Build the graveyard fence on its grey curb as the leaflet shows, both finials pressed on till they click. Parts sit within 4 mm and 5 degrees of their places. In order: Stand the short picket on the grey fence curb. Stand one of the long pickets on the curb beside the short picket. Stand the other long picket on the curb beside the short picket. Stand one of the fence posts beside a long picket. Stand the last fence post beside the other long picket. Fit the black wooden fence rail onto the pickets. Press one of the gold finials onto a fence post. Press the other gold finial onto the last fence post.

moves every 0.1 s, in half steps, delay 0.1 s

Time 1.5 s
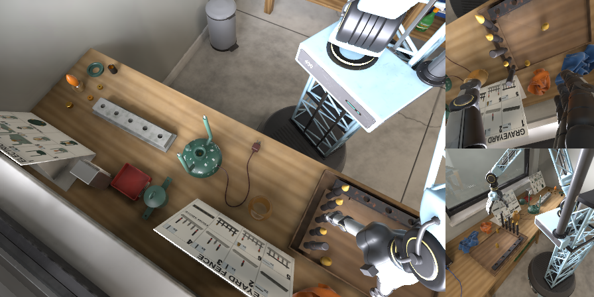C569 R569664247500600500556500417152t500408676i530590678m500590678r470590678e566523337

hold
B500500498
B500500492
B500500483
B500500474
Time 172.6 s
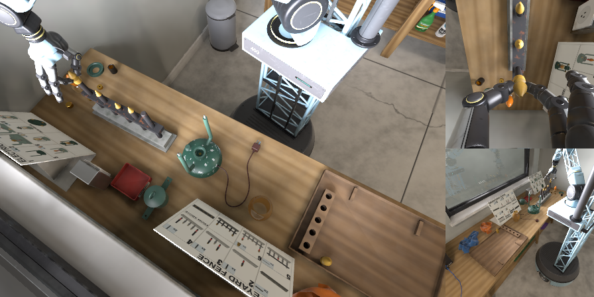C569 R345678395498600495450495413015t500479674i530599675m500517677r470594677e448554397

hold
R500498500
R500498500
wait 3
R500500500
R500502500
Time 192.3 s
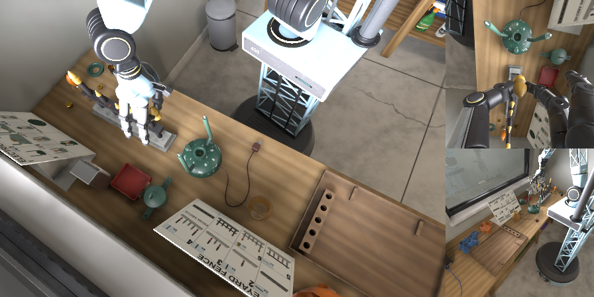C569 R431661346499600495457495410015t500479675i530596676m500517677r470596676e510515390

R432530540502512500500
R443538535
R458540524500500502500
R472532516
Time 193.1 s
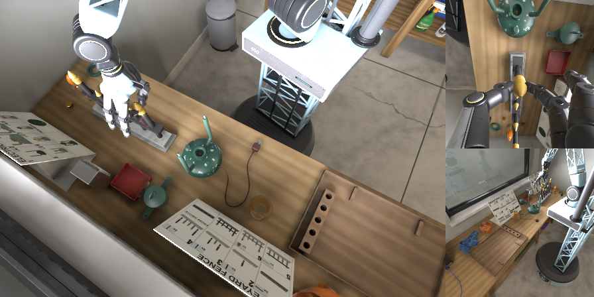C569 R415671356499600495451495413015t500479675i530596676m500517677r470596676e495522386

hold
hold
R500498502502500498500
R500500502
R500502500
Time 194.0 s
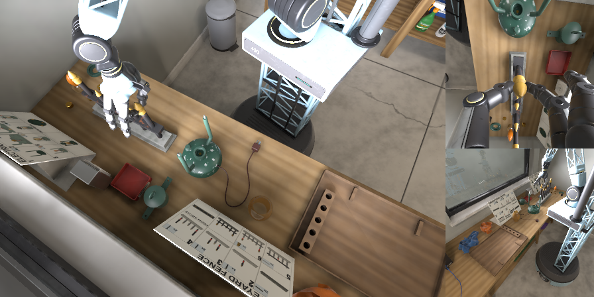C569 R415672356499600496451496413015t500479675i530596676m500517677r470596676e494522385

R500506500
hold
R500504500
R502504500
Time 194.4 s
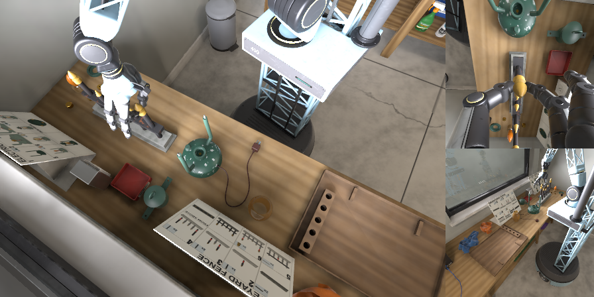C569 R415673356500600496451497413015t500479675i530596676m500517677r470596676e494523385

R500506500
R500504500
R500504500
R500504500
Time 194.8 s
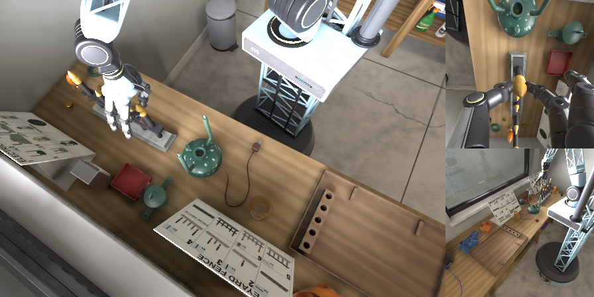C569 R415674356500600496451497413015t500479675i530596676m500517677r470596676e493523384

R500504500
R500504500
R500504500
R500504500
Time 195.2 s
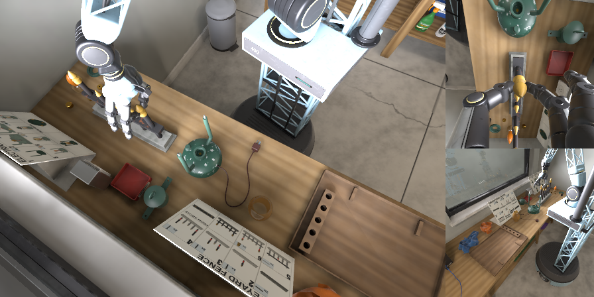C569 R415675356500600496451497413015t500479675i530596676m500517677r470596676e493523384

R500504500
R502504500
R502504500
R500504502
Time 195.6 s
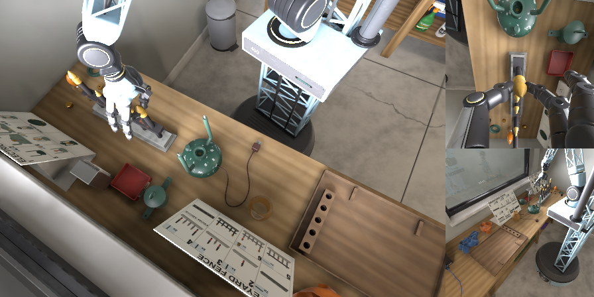C569 R415676356499600496451497413015t500479675i530596676m500517677r470596676e492524384

R498504502
R500504502
R500504500
R502506500
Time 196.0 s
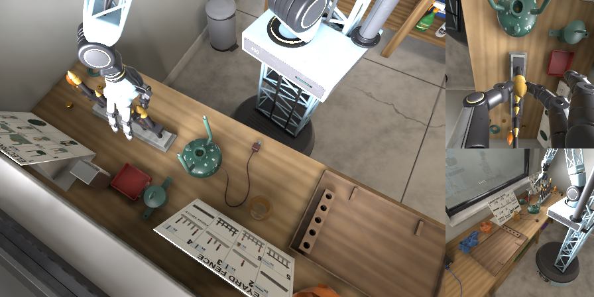C569 R415677356500600496451497413015t500479675i530596676m500517677r470596676e492524383

R500506500
R500506500
R500504500
R500504500
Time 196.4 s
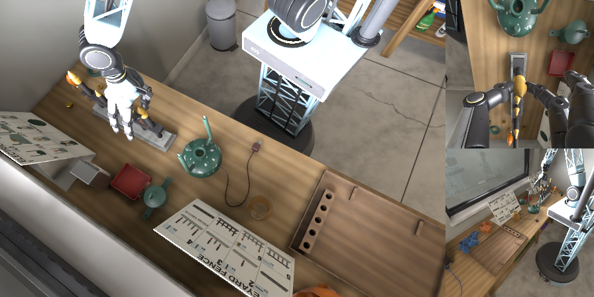C569 R415678356500600496451497413015t500479675i530596676m500517677r470596676e491524383

R502504500
R502506500
R500508500
R500508500
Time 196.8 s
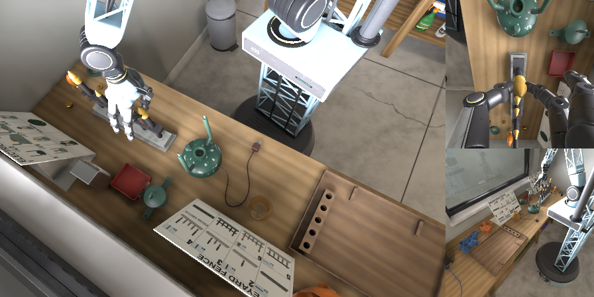C569 R415679356499600496451496413015t500479675i530596676m500517677r470596676e491524383

R500500500
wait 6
R500502500
R500504500
R500506500
hold
R500508500
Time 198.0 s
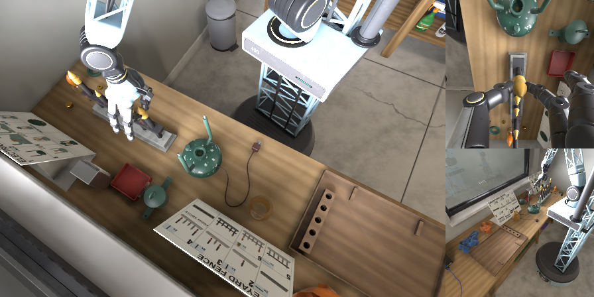C569 R415679356499600496451496413015t500479675i530596676m500517677r470596676e491525383

hold
R502508500t500524489i500499500m500464481r500499500
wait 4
R500506500
R502502500
R502500502
R502498502
R500496500
R500494500
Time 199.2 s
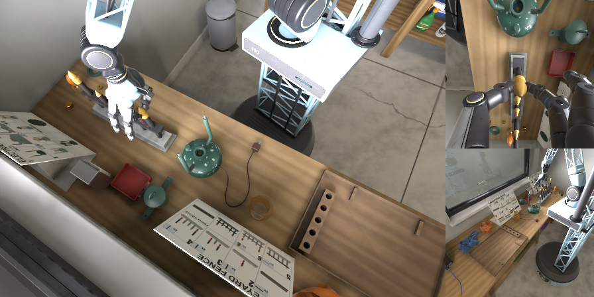C569 R415678356499600496451496413015t500479675i530595676m500517677r470595676e491524383

R500494500
R500494500
R498496500
hold
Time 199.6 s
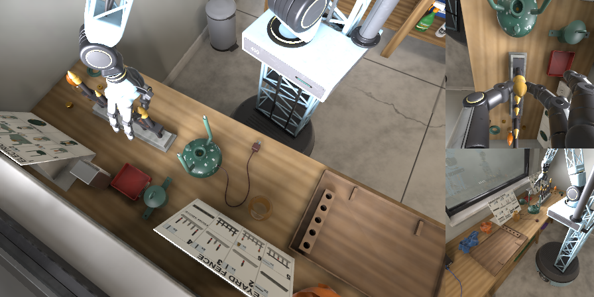C569 R415677356499600496451496413015t500479675i530595676m500517677r470595676e491524384

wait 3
R502502500
hold
R500504500
R500504500
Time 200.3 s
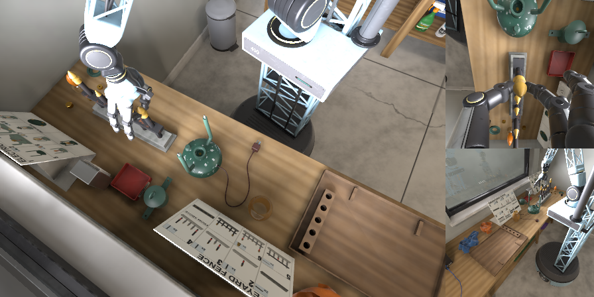C569 R415678356499600496451496413015t500479675i530595676m500517677r470595676e491524383

R500504500
hold
hold
R500500500
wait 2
Rt500513495m500481492
Rt500499500m500499500
Rm500501500
hold
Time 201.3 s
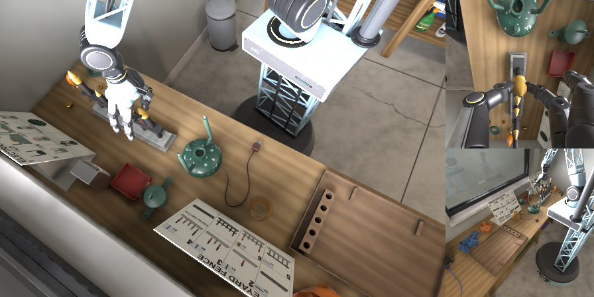C569 R415678356499600496451496413017t500478675i530595676m500518677r470595676e491524383

Rt500499500
Ri500502499m500501500r500502499
Rt500495500i500504498m500505500r500504498
Rt500489500i500516491m500512500r500515492
Rt500484500i500520489m500517500r500520488
Rt500489500i500517490m500511500r500520488
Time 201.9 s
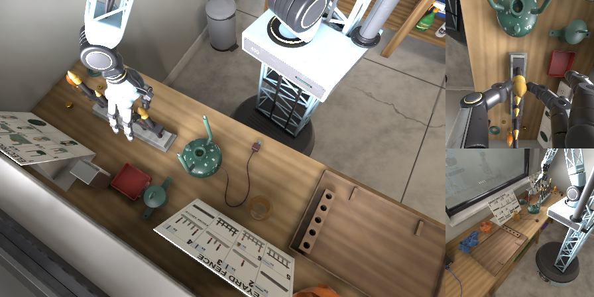C569 R415678356499600496451497413027t500473675i530599674m500524678r470599674e491525383

Rt500495500i500512492m500505500r500516489
Rt500500501i500510492r500510492
R500496500i500508493m500499500
R500486500i500506495r500503497
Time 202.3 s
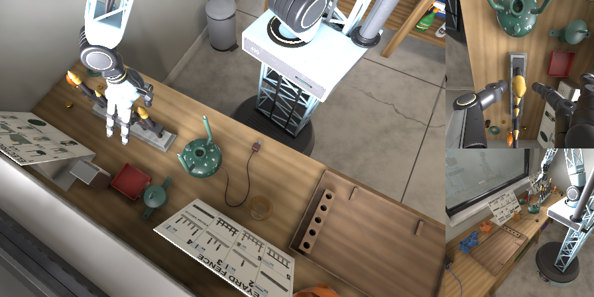C569 R415679356499600496451496413048t500463675i530619662m500534678r470622659e491525383

R502472500t500501500r500505496
R502458500r500505496
R502450500t500496500m500504501
R502446500t500493500m500507501
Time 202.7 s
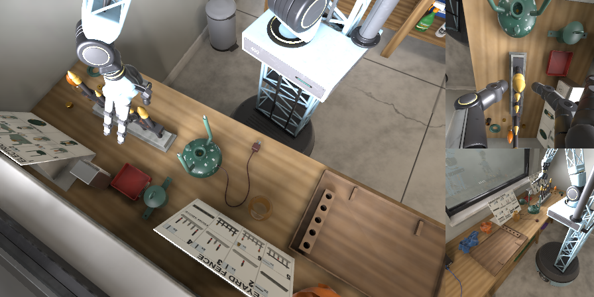C569 R416673356499600496451496413046t500464676i530625657m500534678r470624658e494522385

R502444502t500490500m500510500
R501444506t500488500m500511500
R503448512502500498500t500487500m500512500
R508450521504500498500t500487500m500512500
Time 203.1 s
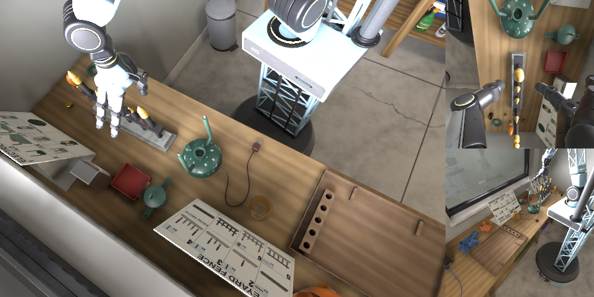C569 R416662357499600496451496413064t500456676i530625657m500543678r470623658e500518389

R513452531t500490500m500509500
R518452542504500500500
R518456548
R516462544504502498500
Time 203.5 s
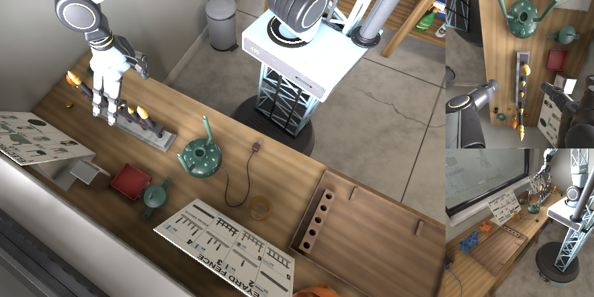C569 R419652363499600498451498413087t500444676i530625657m500554678r470623658e508515395

R515472538
R513480531502500498500
R508488521
R503494510
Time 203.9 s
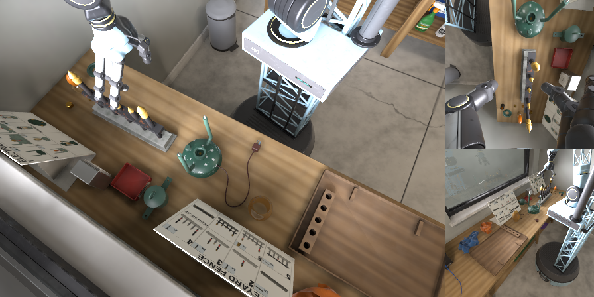C569 R422645371500600500450500413089t500443676i530625657m500555678r470623658e514512400

hold
hold
hold
hold
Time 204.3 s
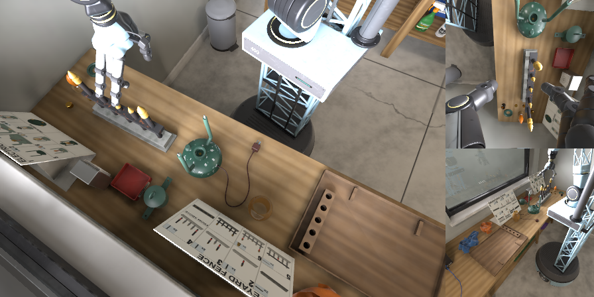C569 R422644372500600500451500413089t500443676i530625657m500555678r470623658e515512401

hold
hold
hold
hold
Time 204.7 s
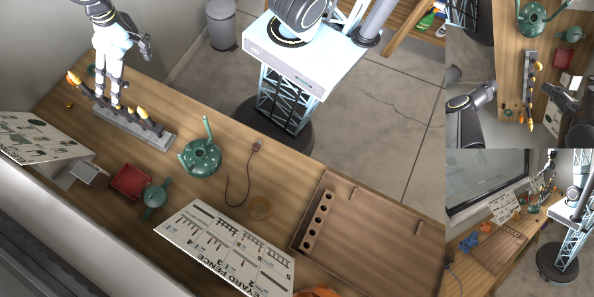C569 R422644372500600500451500413089t500443676i530625657m500555678r470623658e515512401

hold
hold
hold
hold
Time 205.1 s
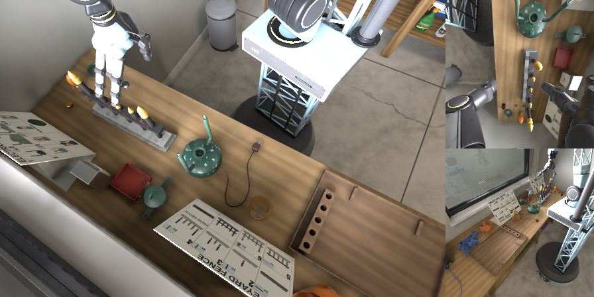C569 R422644372500600500451500413089t500443676i530625657m500555678r470623658e515512401

done
